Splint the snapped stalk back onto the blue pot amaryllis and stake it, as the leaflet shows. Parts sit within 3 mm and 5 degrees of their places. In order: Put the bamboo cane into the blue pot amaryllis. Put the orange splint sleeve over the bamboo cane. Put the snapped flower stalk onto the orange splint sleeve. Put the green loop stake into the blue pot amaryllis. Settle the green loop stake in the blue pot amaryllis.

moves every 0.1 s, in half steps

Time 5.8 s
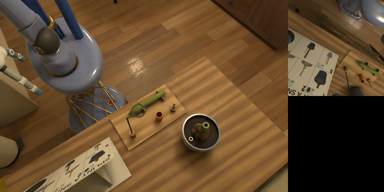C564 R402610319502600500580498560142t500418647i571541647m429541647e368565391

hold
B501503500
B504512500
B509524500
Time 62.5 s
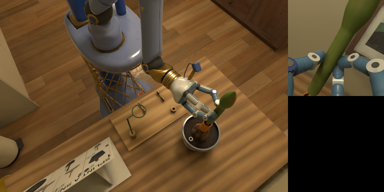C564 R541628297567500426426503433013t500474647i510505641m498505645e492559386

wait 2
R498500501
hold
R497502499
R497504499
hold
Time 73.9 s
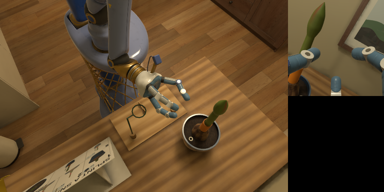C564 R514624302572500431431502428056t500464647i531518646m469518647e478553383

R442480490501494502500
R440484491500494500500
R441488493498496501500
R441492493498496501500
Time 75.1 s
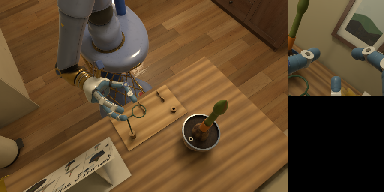C564 R476627301580501440440498420056t500464647i531518646m469518647e462557363

R462540509e450522453
R467546509501496502500e449526456
R471550510e449530458
R478554511e449532463
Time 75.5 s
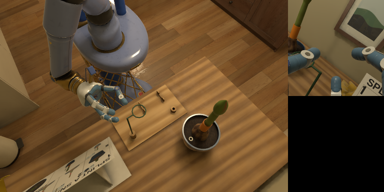C564 R469637303582501442442498418056t500464647i531518646m469518647e451563353

R486556511e449534465
R491554509e453534467
R496550506e459534471
R497546504e464532475
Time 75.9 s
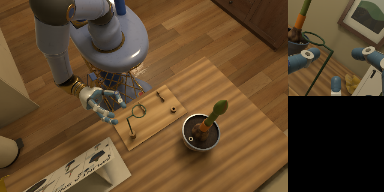C564 R467648305581501442442498419056t500464647i531518646m469518647e441571345

R499540503e466530481
R501534502e472526485
R501528502e479522488
R501522502500500500500e480516492
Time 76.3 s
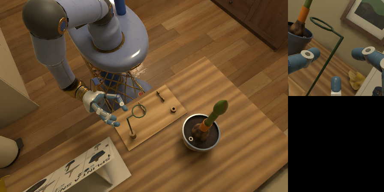C564 R467656306582501442442498418056t500464647i531518646m469518647e435577341

R503518501e482512495
R500512500e484506499
R500506500e485502501
R500502500
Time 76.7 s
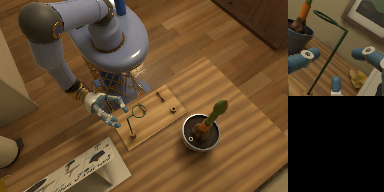C564 R467659306582501442442498419056t500464647i531518646m469518647e431579341

hold
hold
hold
R504500498t500503500i498499500m502498500e495498503
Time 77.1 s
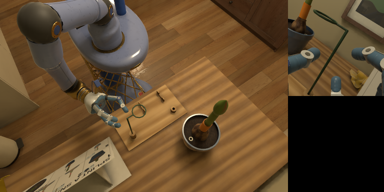C564 R467659306582501442442498418056t500464647i531518646m469518647e431579341

R506500495t500508500i493496500m507496500e489498505
R509500491t500512500i490494500m510494500e491498504
R514500489t500512500i490494500m511494500e495496503
R519500489t500502499i498499499m503498499
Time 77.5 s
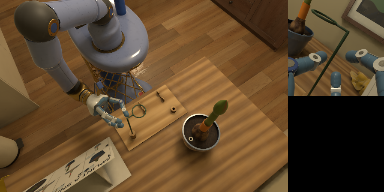C564 R470659304582501442442498418032t500477647i521512646m479512647e429578342

R519500489t500507497i491495496m510494496
R521500488t500503500i497498500m503499500
R521500488t500505499i495497499m506497498
R516500492t500509497i489494496m511494495
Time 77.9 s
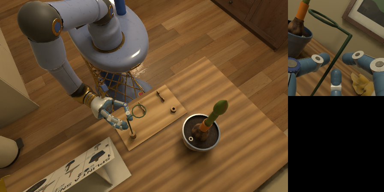C564 R474659301582501442442498418020t500481645i516509645m485509645e431578341

R510500497t500498501i502501501m498501501
R504500500t500502499i497498499m503498499
Rt500495502i506503503m492504504
Rt500497502m495503503
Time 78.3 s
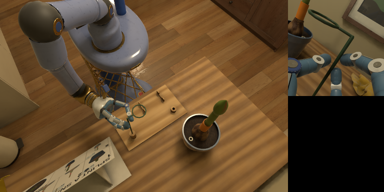C564 R475660301582501442442498418019t500482645i515508645m485509645e432578341

Rm494503503
Rt500505502
Rt500510498m499500500
Rt500512497
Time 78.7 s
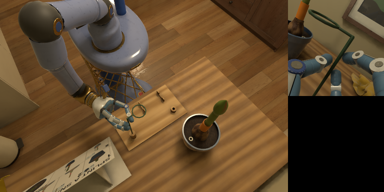C564 R475660301582501442442498418020t500487646i518510646m481511647e432578341

Rt500513495
Rt500512496
Rt500511496
Rt500511496
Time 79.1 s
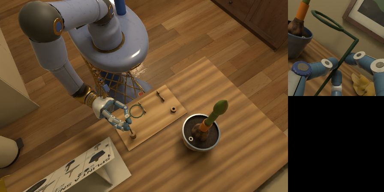C564 R475660301582501442442498418017t500496644i518513646m481512647e432578341

Rt500512495m500499500
Rm500498500
Ri500495500m500496500
Rm501495499
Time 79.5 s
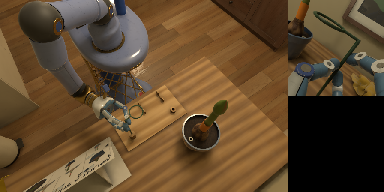C564 R475660301582501442442498418017t500498644i518515647m481514648e432578341

hold
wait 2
R500498500
hold
R503494501
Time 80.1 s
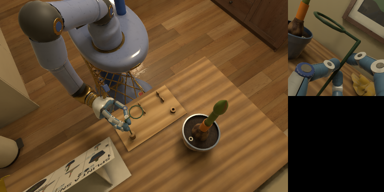C564 R475659301582501442442498418016t500499644i518515647m481514648e432578341

R504490503
R501486502
R500482500
R500480500
